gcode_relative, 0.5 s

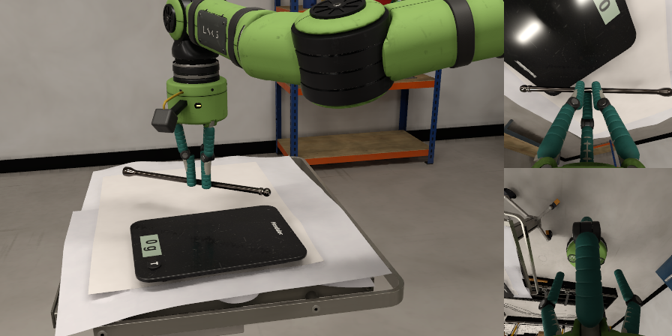R 516 -329 995, 0 0 -100, 0 -100 0, 102. L 569 310 867, 2 0 -100, 75 66 1, 14. Camera 61 883 1150, 55 -76 -33, -81 -58 -2

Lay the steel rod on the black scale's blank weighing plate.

T2 G91 G1 X-39.5 Y24.7 Z0.8 A-0.3 B-0.8 C-19.7 S7.1
